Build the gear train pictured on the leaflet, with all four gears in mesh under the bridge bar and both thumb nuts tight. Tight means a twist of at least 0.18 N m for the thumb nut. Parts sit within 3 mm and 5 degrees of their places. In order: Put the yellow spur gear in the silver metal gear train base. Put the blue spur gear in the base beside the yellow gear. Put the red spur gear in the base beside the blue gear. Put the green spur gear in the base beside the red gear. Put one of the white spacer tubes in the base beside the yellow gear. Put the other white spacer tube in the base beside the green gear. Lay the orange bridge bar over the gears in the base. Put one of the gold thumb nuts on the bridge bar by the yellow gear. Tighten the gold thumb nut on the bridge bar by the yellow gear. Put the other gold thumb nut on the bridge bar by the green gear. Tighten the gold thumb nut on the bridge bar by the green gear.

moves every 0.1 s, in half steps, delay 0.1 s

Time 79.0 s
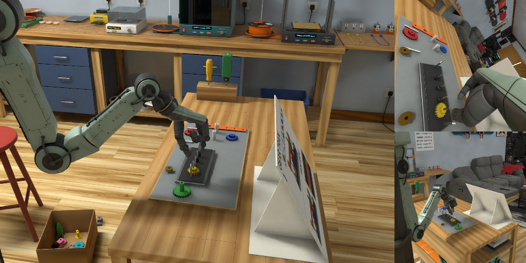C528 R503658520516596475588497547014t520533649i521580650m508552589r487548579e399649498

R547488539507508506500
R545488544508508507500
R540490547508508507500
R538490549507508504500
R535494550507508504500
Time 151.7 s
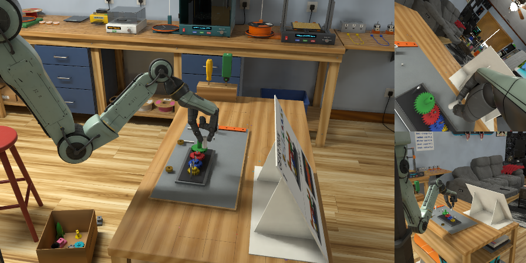C528 R511651528506599485600494504001t520542649i522571650m508554578r487551569e413645506

R472496446
R469500447
R469502449
R471504456
R480506469
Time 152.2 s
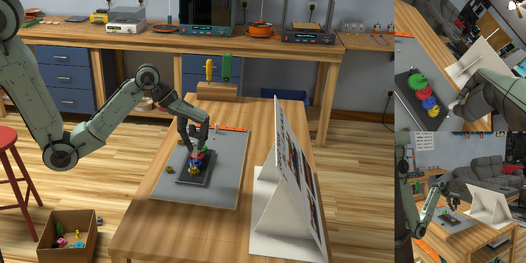C528 R503650513506599485600494504001t520542649i522571650m508554578r487551569e404648500

R490510483
R498510493
R501510498
hold
R500502500
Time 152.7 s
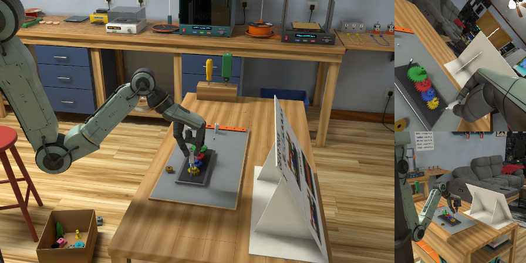C528 R501653510506599485600495504001t520542649i522571650m508554578r487551569e400649498

hold
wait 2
R498500499
R496502501499500496500
R497504503
R499504502
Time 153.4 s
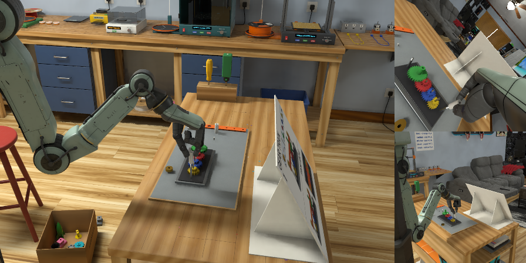C528 R501653510508598484600493504001t520542649i522571650m508554578r487551569e399649498

R500504500
R500506500
hold
R498502499
R498504499
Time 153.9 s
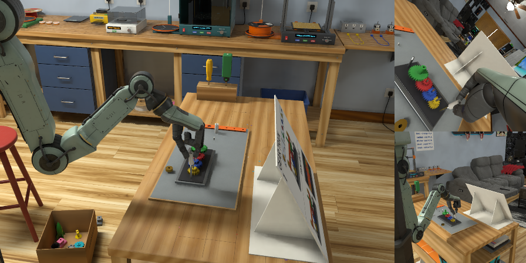C528 R501654510508598484600493504001t520542649i522571650m508554578r487551569e397649497

R500504500
R500506500t502506499i501493498
R500508500
R498510499
R500510500
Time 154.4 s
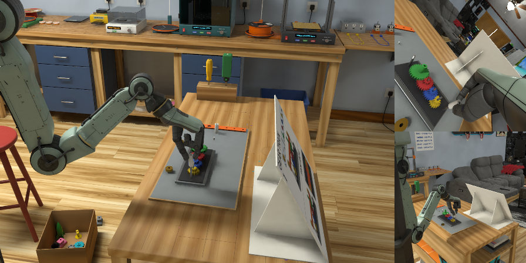C528 R500656510508598484600493504001t521542649i522570650m508554578r487551569e396649497

R500510500
R500512500
R500512500
R500512500
R500510500
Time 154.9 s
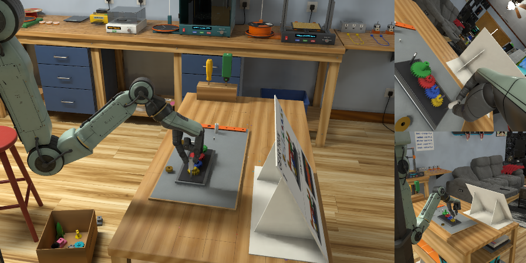C528 R500659510508598484600493504001t521542649i522570650m508554578r487551569e394650497

R500510500
R500510500
R500510500
R500512500
R500512500
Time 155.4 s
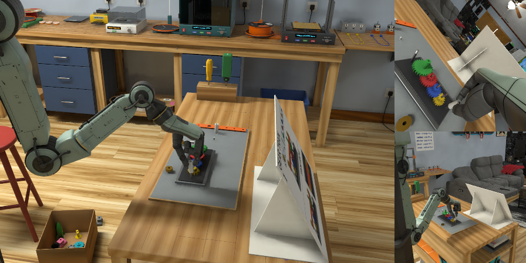C528 R500662510508598484600493504001t521542649i522570650m508554578r487551569e393650496

R500510500
R500510500
R500510500t500506498
R500510500
R500510500
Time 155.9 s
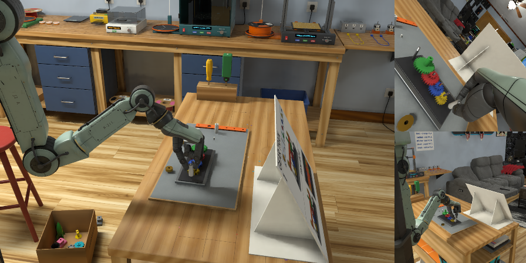C528 R501665510508598484600493504001t520542649i522570650m508554578r487551569e391650496

R502510501
R502508501
R500506500
R500506500
R500506500
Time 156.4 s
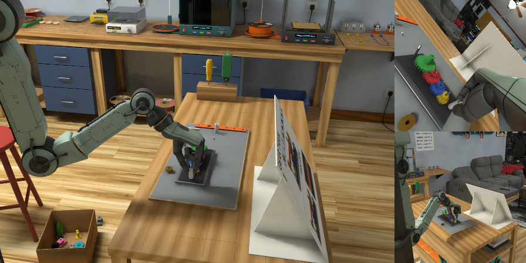C528 R501668510508598484600493504001t520542649i522570650m508554578r487551569e391650496

R500504500
hold
hold
Rt500505499i501495499
Rt500502500i500498500
Rt500499500i500501500
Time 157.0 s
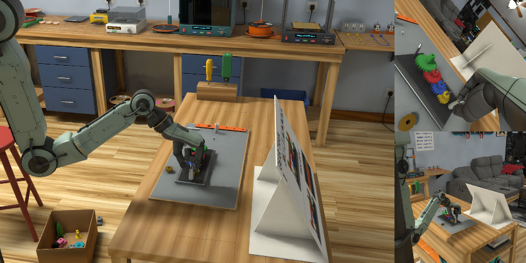C528 R501668510508598484600493504001t520542649i522570650m508554578r487551569e390650496

hold
Rt500499500
Rt500499500i500501500
Rt500497500i499503500
Rt500493500i499506500m500500502r500499503
Ri499506500r500499506
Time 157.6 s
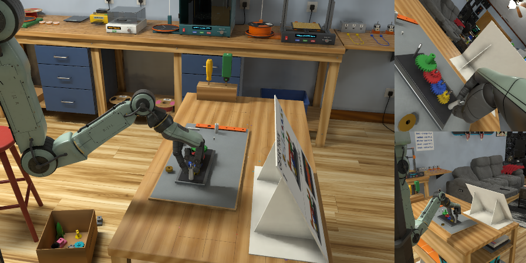C528 R501668510508598484600493504005t520539649i521573650m508554578r487551569e390650496

Rm500497506r500498507
Rt500499500m500499505r500499506
Rr500499504
Rm499500503r500500503
Rm499500503
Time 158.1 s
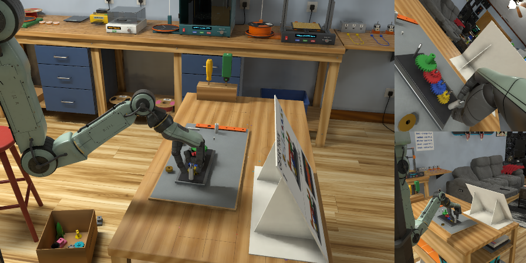C528 R501668510508598484600493504013t520533649i521579651m509552584r487548578e390650496

hold
R498492499m500500503
R498484499m500500503
R499468502m500501502
R499456502m500501501
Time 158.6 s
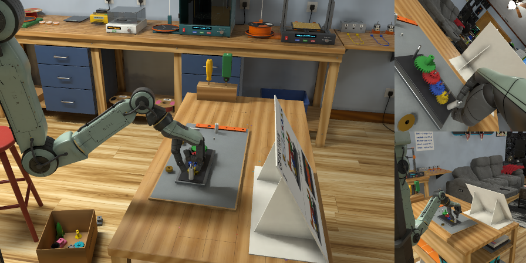C528 R500666510508598484600493504013t520533649i521579651m508552589r487548579e391650496

R501452502
R502456501
R500474500
hold
hold
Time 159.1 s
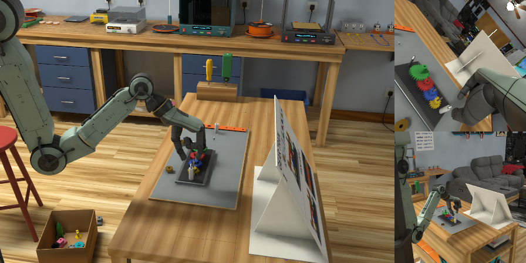C528 R501656510508598484600493504013t520533649i521579651m508552590r487548579e396649497

R500500500
R501500502
R508498517500502500500
R513496535499506502500
R518494553499508504500
R522492567499510504500
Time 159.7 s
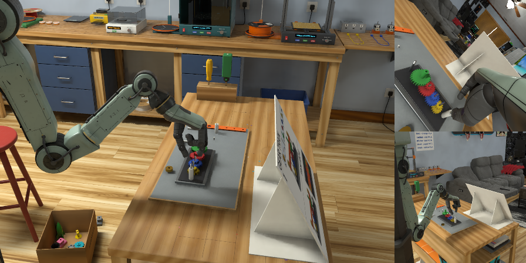C528 R502655514507598484600493502013t520533649i521579651m508552590r487548579e399649499

R523490571501512504500
R522488573501510504500
R522490575499508502500
R522496575499506502500
R521500573
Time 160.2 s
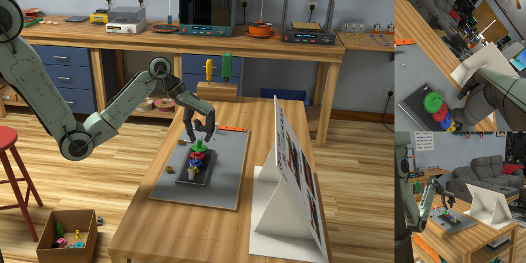C528 R508653533502599483600497492013t520533649i521579651m508552590r487548579e412645509

R519502570
R519500570
R519498572
R518500574
R518500574
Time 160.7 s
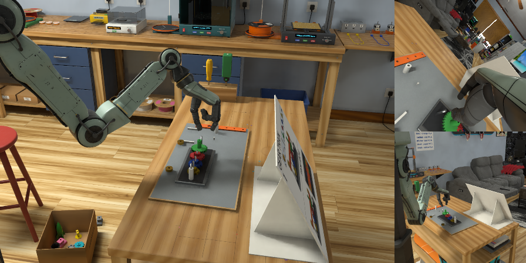C528 R514653556501598483600498491013t520533649i521579651m508552590r487548579e420639520

R521500573
R522500569
R521502571
R522504573
R521506571
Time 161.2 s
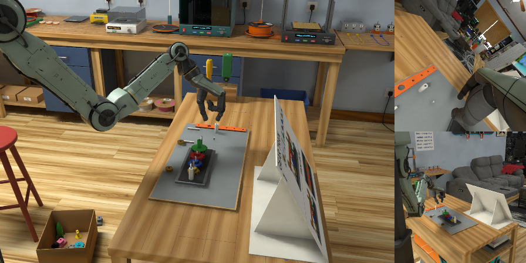C528 R520654576501598482600498491013t520533649i521579651m508552590r487548579e427631532

R518512568
R517520563502500499500
R513530556
R509540546
R504544535
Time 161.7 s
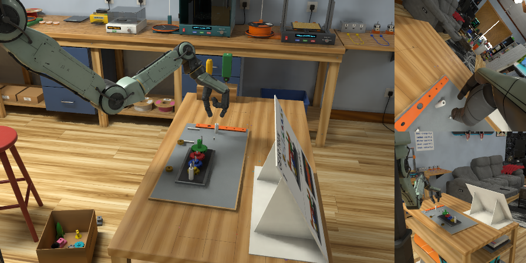C528 R525658592500598483600498491013t520533649i521579651m508553590r487548579e433622542

R503534520
R501522504
R501514498
R499510498
R501506498
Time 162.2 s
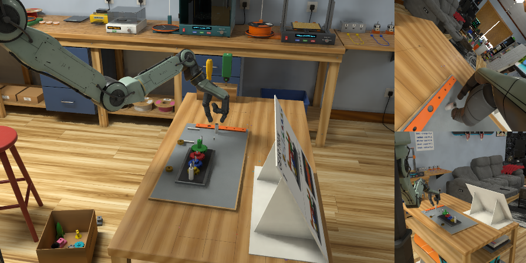C528 R525667597501599483600498491013t520533649i521579651m508553590r487548579e433620545

R500502500
hold
hold
R502504499500502500500
R503510497
R503514497
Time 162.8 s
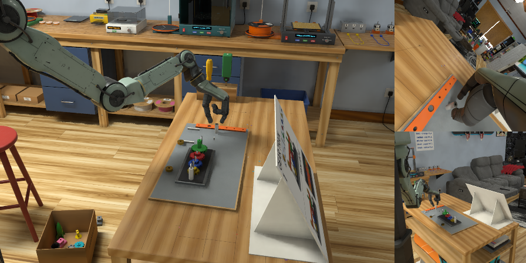C528 R526668597501599483600498491013t520533649i521579651m508553590r487548579e433620545

R501516498
R499514498
R499512498
R501510498
R502508501
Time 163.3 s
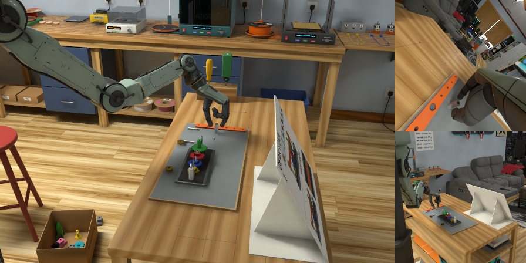C528 R526671596501599483599498490013t520533649i521579651m508553590r487548579e433621544

hold
R500502500
hold
R500500500
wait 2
Rt500505500i501495500
Rt500506500i501493500
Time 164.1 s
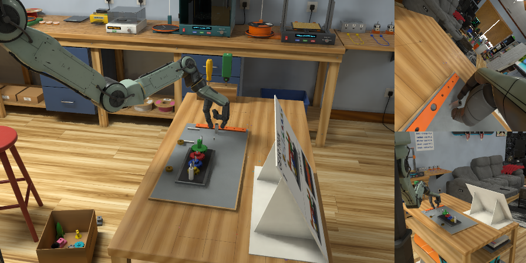C528 R526673596501599483599498490013t520533649i521579651m508553590r487548579e433621544

Rt500506500i501493500
Rt499506500i500493500
Rt499506500i500494500
Rt500502499i500497499
Rt501505498i501494498m500500498r500500499
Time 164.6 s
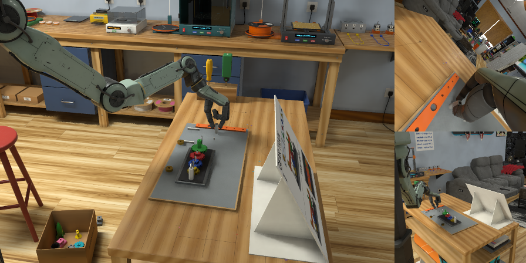C528 R526673596501599483599497490002t519540649i521571651m508553590r487548579e433621544

Rt501507497i501492497m500499496r500500496
Rt501508498i501492498
Rm500500496r500500496
Rm500500496r500500497
Rm500500496r500500497
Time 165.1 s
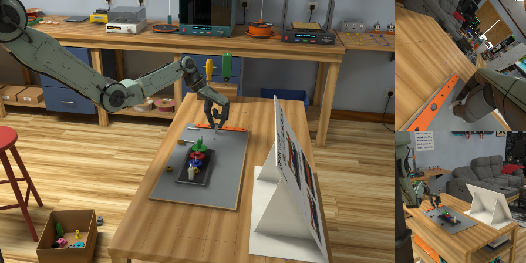C528 R526673596501599483599498490001t520541649i521570651m508552585r487548575e433621544

Rm500500496r500501497
hold
Rm500501497r500501498
R500498500
R500494500m500501498r500501498
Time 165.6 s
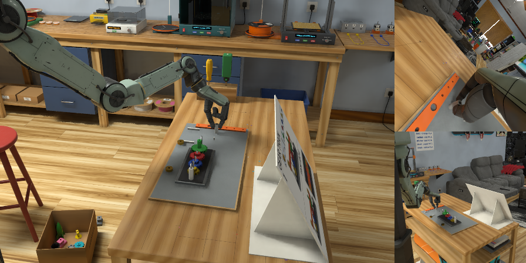C528 R526673596501599483599497490001t520541649i521570651m508553580r487550571e433621544

R501488498
R501484498
R501478498
R500470500498500499500
R497464495
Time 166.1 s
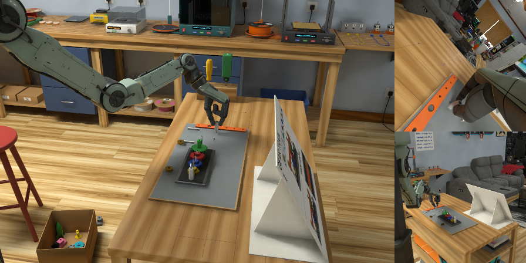C528 R526669596501599483599497490001t520541649i521570651m508554578r487551569e433621544

R494460486498500499500
R489462474498500499500
R488466463498500499500
R488470457
R486476454
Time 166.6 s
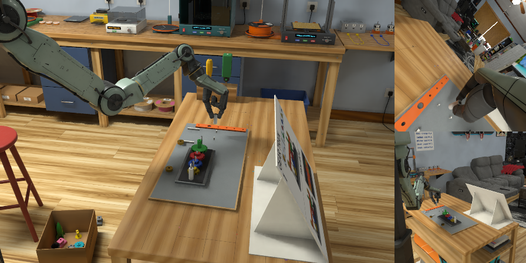C528 R524660592502598482599496491001t520541649i521570651m508554578r487551569e432624541

R485478452
R484480449
R482482447
R480486446
R478492446
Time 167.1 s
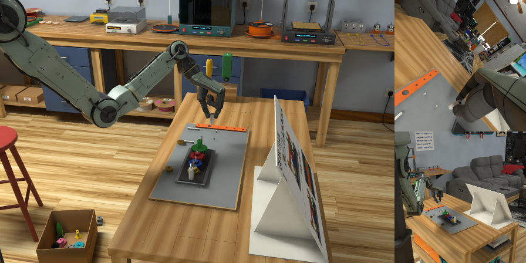C528 R520653577502598482599496491001t520541649i521570651m508554578r487551569e427631534

R478496446
R478498446
R478498446
R479500450
R481502457
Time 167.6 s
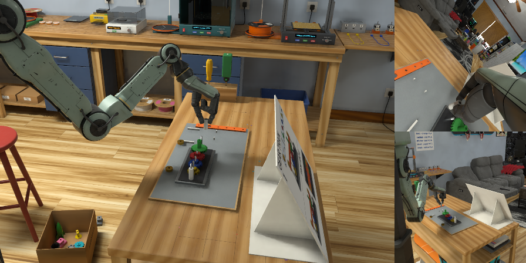C528 R513651562502598482599496491001t520541649i521570651m508554578r487551569e422637524

R488504471
R496508486
R499510496
R500506500
R500502500
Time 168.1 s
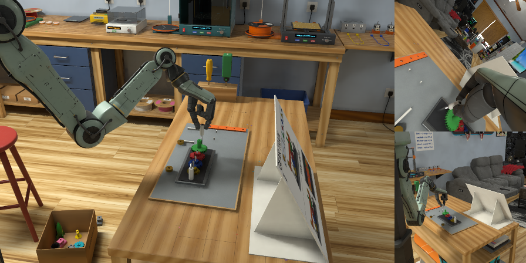C528 R510653555502598482599496491001t520541649i521570651m508554578r487551569e418640520

hold
hold
R498502501501500498500
R498502501501500496500
R498502501501500496500
R499504502
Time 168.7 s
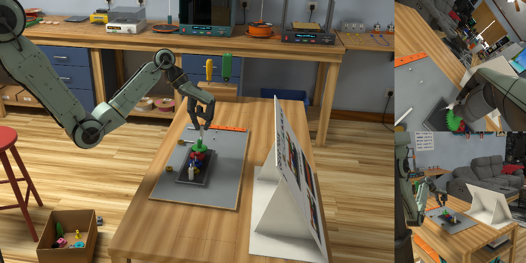C528 R510653555503598482599495490001t520541649i521570651m508554578r487551569e417641520

R499506502
R499504502
R499504502
R499504502
hold
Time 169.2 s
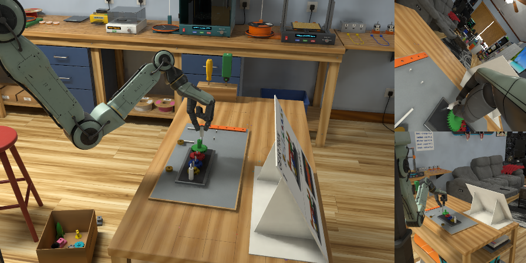C528 R510654556504598482599494490001t520541649i521570651m508554578r487551569e416641519

R500502500
R500504500
R500504500
R500506500
R498508499
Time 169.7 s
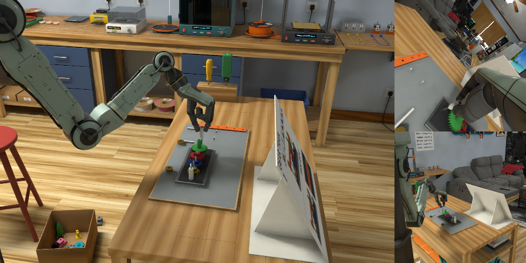C528 R510655556504598482599494490001t520541649i521570651m508554578r487551569e416641519

R501510498t500507498i501492497
R502510501
R502510501
R500510500
R498510499
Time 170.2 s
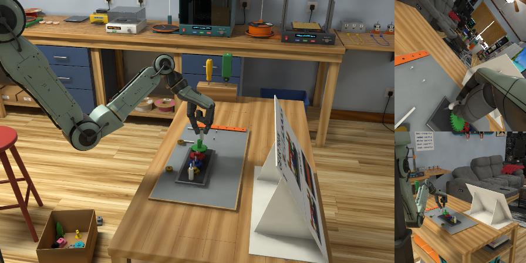C528 R510658556504598482599494490001t519541649i521569650m508554578r487551569e415642519

R500510500
R500510500
R502510501
R502512501
R500512500
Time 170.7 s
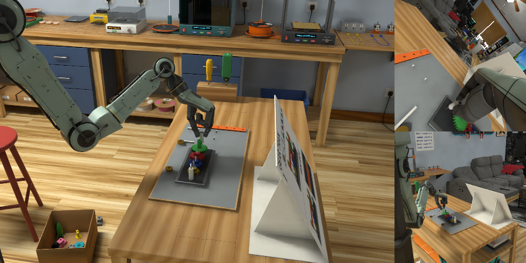C528 R510661556504598482599494490001t519541649i521569650m508554578r487551569e414642518

R498512499
R498510499
R498510499
R498512499
R500512500
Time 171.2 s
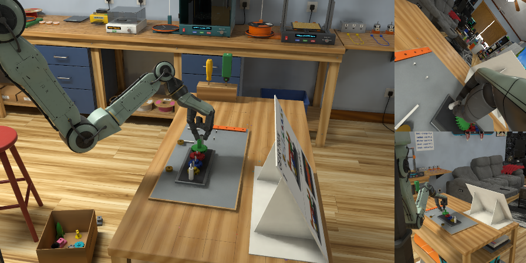C528 R510664555504598482599494490001t519541649i521569650m508554578r487551569e413643517

R500512500
R500512500
R499510502
R499508502
R499506502
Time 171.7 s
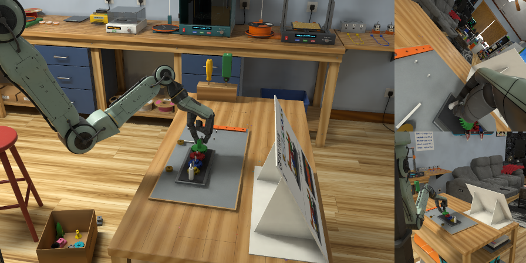C528 R510667555504598482599494490001t519541649i521569650m508554578r487551569e412643516

R500506500
R498504499
R498502499
hold
hold
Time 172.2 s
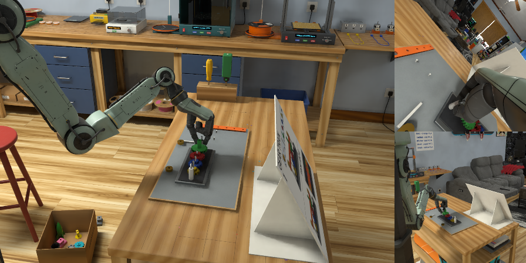C528 R510669555504598482599494490001t519541649i521570650m508554578r487551569e412643516

Rt501504499i501496499
Rt500499500i500499500
Ri500501500
Rt500499500
Rt500499500i500501500
Rt500499500
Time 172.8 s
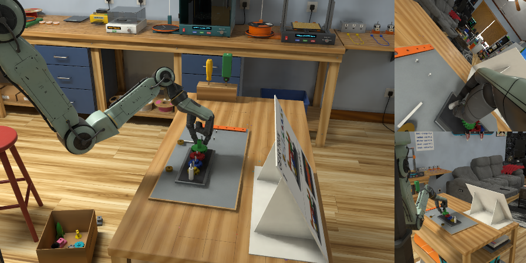C528 R510669555504598482599494490003t519540649i521571651m508554578r487551569e412643516

Rt500495500i499505499m500500501r500500501
Ri499508499m500499506r500499505
Rt501496500i499506500m500500505r500499506
Rt501499500i500502500m500502505r500499507
Rm500501504r500499505
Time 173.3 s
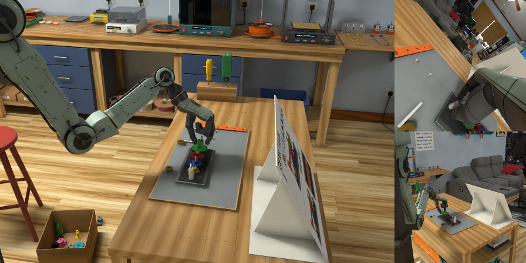C528 R510669556504598482599494490011t519535649i521578650m508553583r487550573e412643516

Ri500499500m500500503r500499504
R500496500m500500502
R502488501m500500502
R502474501
R502460501m500499501
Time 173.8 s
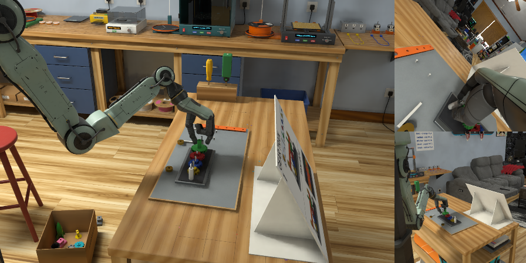C528 R510668555504598482599494490012t519535649i521578650m508554587r487548579e412643516

R501454502m500499501
R501456502m500499501
R500462500m500499501
R500470500
R500480500
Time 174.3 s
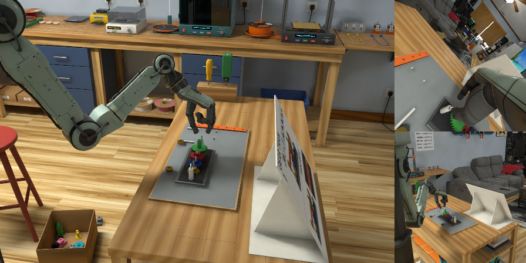C528 R510656556504598482599494491011t519535649i521578650m508553589r487548579e416641519

hold
hold
hold
Rt500498500i499502500
Rt500489502i499514502
Rt500472503i499531502
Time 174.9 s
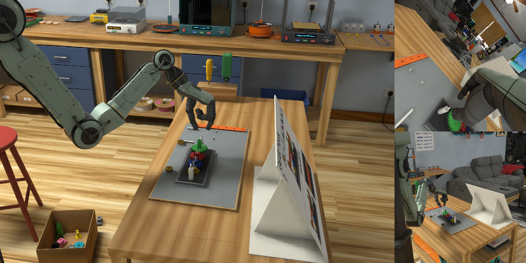C528 R510654556504598482599494490013t519533649i520579650m508552589r487548579e417641520

Rt500465500i499536499
Rt500466497i500530496
Rt500478496i500517496
hold
hold
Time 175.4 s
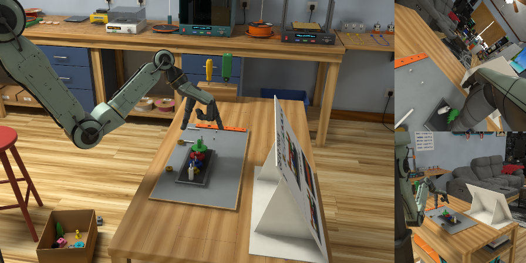C528 R510654556504598482599494490079t519490648i519623649m508552589r487548579e417641520

hold
R506502508500492500500t500505501i500496501
R511504520502484501500t500509501i500493500
R514506529503476503500t500511501i500491500
R518508537503470503500t500510500i500492499
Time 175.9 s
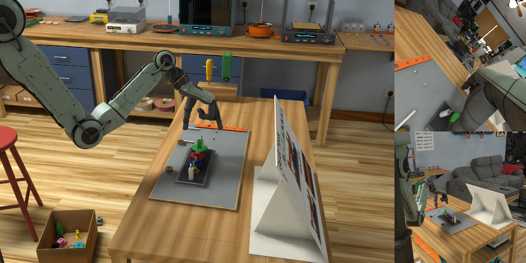C528 R512654559505598483600495499070t519494649i519615651m508552589r487548579e417641520

R518508539505468504500t500510500i500492500
R516508538505466504500t500510500i500491500
R516508538505466504500t500509499i500490495
R518508539505466504500t501510493i501490489
R520506537505466504500t502511485i502491485
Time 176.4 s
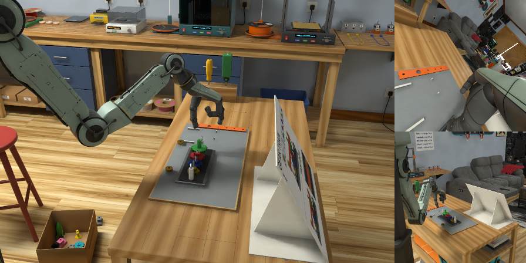C528 R516657570505599488595499530046t519510648i520598647m508552589r487548579e421639520

R521508535505468504500t502510482i502492486
R520510537507468504500t502507487i502491491
R522508540508466502500t501507494i501497496
R522508540506466502500i500497499
R520506537505466504500t499502500i500497501
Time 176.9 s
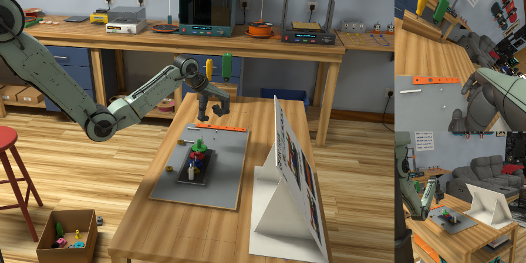C528 R522659580505600494581500559024t523526629i522586630m508552589r487548579e428635521

R522506538505466504500
R524504538505468504500t500502500i500498500
R522504538505468504500t500501500i500498499
R520506539505466504500t501504499i501496498m500500497r500501497
R520510539505466504500t500502500i500501500m500500501r500500501
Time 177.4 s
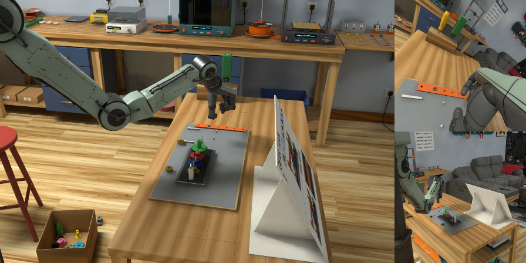C528 R528661591502600498558500581020t522528629i523582630m508552589r487548579e439627525

R518514539505468504500i500501501m500500501r500500501
R514522537506468502500
R510528536504470501500
R508532529502472501500
R505536524501474498500
